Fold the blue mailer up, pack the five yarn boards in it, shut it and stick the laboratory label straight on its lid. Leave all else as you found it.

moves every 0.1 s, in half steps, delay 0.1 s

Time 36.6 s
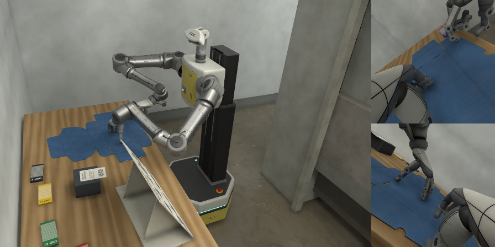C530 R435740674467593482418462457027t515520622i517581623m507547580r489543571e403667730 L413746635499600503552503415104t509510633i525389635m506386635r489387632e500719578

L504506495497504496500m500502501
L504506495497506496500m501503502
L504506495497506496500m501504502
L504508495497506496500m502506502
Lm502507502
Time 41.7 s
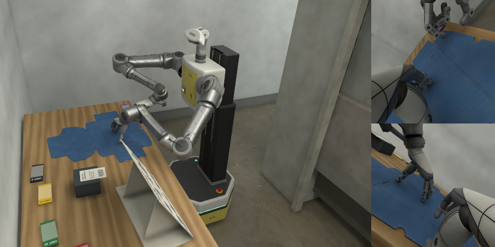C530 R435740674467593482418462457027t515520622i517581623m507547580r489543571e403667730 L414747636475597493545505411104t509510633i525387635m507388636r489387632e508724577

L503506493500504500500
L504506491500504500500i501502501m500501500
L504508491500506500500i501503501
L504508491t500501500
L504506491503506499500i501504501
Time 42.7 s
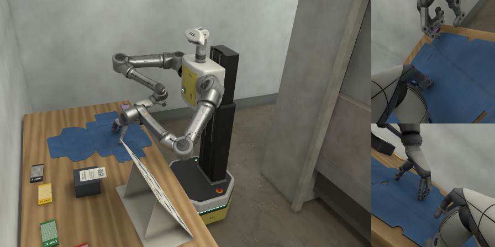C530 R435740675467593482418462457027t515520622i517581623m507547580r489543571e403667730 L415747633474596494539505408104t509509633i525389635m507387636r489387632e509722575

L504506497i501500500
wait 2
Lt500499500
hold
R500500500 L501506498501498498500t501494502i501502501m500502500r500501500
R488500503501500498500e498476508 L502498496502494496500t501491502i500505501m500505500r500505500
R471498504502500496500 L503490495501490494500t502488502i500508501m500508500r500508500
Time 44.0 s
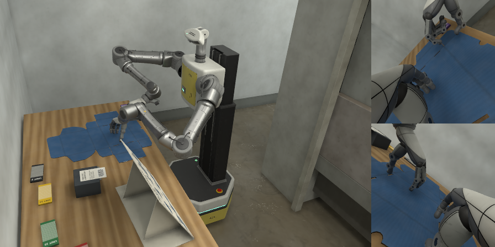C530 R423740676472595485416468456027t515520622i517581623m507547580r489543571e401658742 L415742630484598493553503415074t511493634i525403636m507403636r489402632e507719574

R449498509503500493500 L506494478504474495500t501497500i500504500m500505500r500505500
R449498509503502493500 L507496475504474497500i500504500
R451496510503502493500 L506496472502472496500t500498500
R454496509504502491500 L507496470502472496500t500489499i499506499m500504499
R456498508504500491500 L507496470504474497500t500499500i500501500m500501500
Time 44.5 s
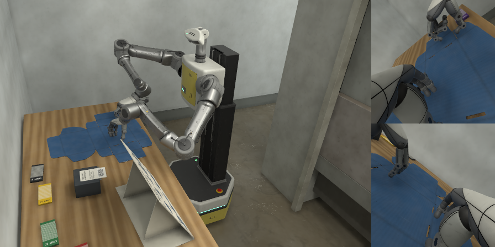C530 R410740678478597489413476456027t515520622i517581623m507547580r489543571e401651756 L416741624491599492572501431061t512488634i525411636m507411636r489410632e510720573

R457498507503500493500 L509496467504474497500i500499500m500499500
R456498508503502493500 L510498465502472496500
R456498508503502493500 L511498463502472496500m500499500
R459500507503500493500 L511498463502474496500
R461500508503500493500 L512496464502474496500
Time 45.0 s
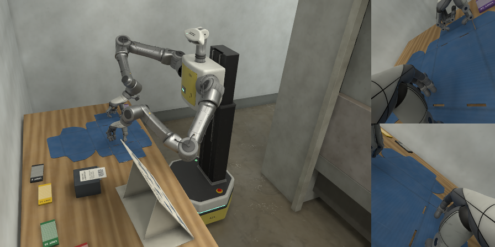C530 R398740680486599493411484456027t515520622i517581623m507547580r489543571e403647764 L418740615496600494587501451059t512486634i525411636m507411635r489410632e515721571

R463498509503502493500 L512496466502472496500
R464498507503502493500 L512496466504472497500
R464500505504502491500 L512498464504474497500
R466500506504502491500 L512498464502474496500
R466498506503500493500 L512500466502474496500
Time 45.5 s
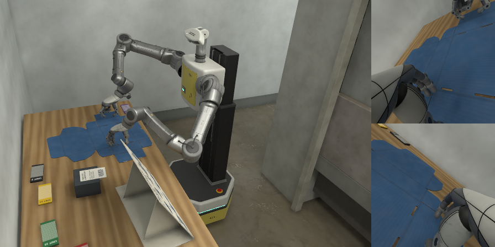C530 R388741682493600497410492457027t515520622i517581623m507547580r489543571e403645768 L421740605500600497596499474059t512487634i525411636m507411635r489410632e520721570

R469498505503500493500 L511498467502472496500
R471500506503502493500 L511498467502472496500
R471500506503502493500 L510498469502472496500
R471500504503502493500 L512500470502474496500
R474500503503502493500 L511500472502474496500
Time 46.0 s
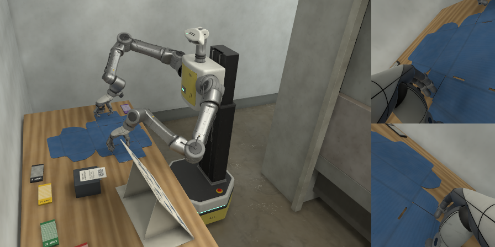C530 R380741684500600501409500458027t515520622i517581623m507547580r489543571e404644769 L423740596504600500600496499059t512487634i525411636m507411635r489410632e523722569

R476500504503500493500e500500491 L510500474504474497500
R476500504503500493500 L510498478504472497500
R479502503503500493500 L510502483502472496500
R483510503504502491500 L509510486499474497500
R487520505502500492500 L507520490498478499500
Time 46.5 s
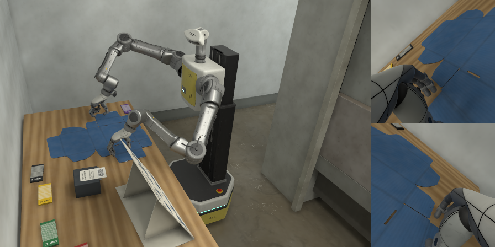C530 R373741684507600504409508459027t515520622i517581623m507547580r489543571e404644768 L425740590507600504597493523059t512487634i525411636m507411635r489410632e524723570

R489522504501500494500 L506520492500484500500
R492518503502500496500 L504514495500488500500
R497508501
L502500501
R502498501500500500500
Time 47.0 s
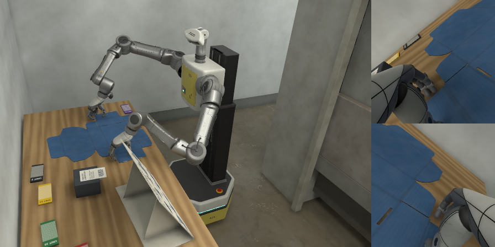C530 R370746685513599506410514459027t515520622i517581623m507547580r489543571e403648766 L426744588506600505593492536059t512487634i525411636m507411635r489410632e525726571

hold
hold
R502500501
R502502501 L502502501
R502504501 L502504501
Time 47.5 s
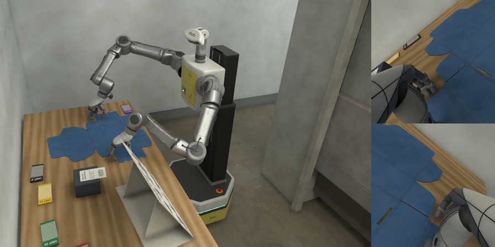C530 R371746685513599506410514459027t515520622i517581623m507547580r489543571e403648766 L426744588506600505593492536059t512487634i525411636m507411635r489410632e525726571

R502506501 L502506501
R502506501 L502506501
R502506501 L502506501
R502506501
R502504501
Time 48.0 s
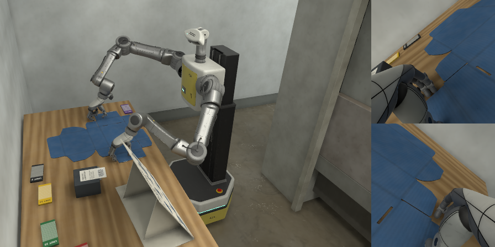C530 R370748685512599506410514459027t515520622i517581623m507547580r489543571e402649766 L426745588506600504593493536059t512487634i525412635m507411635r489410632e525727572

R502502501 L502504501
L502502501
Ri500501501
R504500502i500501502
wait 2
L502500501
hold
Lm499499501
Ri499502501
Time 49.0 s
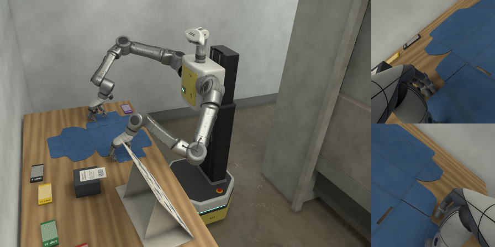C530 R370748685512599506410513459027t515521622i517581624m507547580r489543571e402649766 L426745588506600504593493536059t512487634i525411635m506411636r489410632e525727572

Li501499500
R504502502
R508502502 Li500501500
R513500501 L504500502i499501500m500499500
R515502500
R516502499
R518502500 L504502502
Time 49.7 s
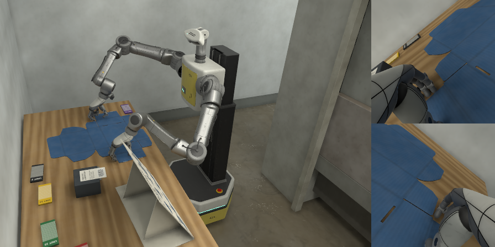C530 R372747685512599506410513459028t515520622i516583624m507547580r489543571e403648766 L426745588506600504593493536059t512487634i525412635m506410635r489410632e525727572

R518500500i500499500 L504500502m501501500
R517500501 L505500498
R515502500 L506500496
R515500500i500498500 L506500496m500501500
R516500499 L506500496
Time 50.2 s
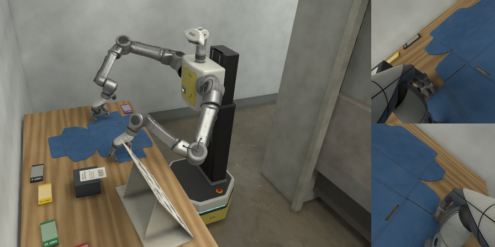C530 R376747684512599506410514459028t515521622i516582624m507547580r489543571e403648766 L427745587506600504593493536059t512487634i524411635m507411635r489410632e526727571

R516500499 L506500496i501500500
R516500499i500499499 L506500496m499501500
R516500499 L507500494
R513500500 L507500494
R513500500i500499500 L506500496i499500500
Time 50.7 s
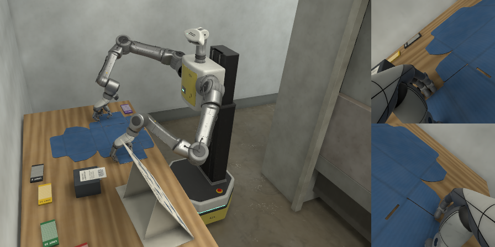C530 R379747684512599506410514459027t515520622i517581623m507547580r489543571e403647765 L428745586506600504593493536059t512487634i526411635m506412635r489410632e527727571

R513500500 L506500496
Lm500499500
R504500500
Ri500500501
hold
Li499501500
hold
Ri500501501 B500501500
Li500501500 B500510500
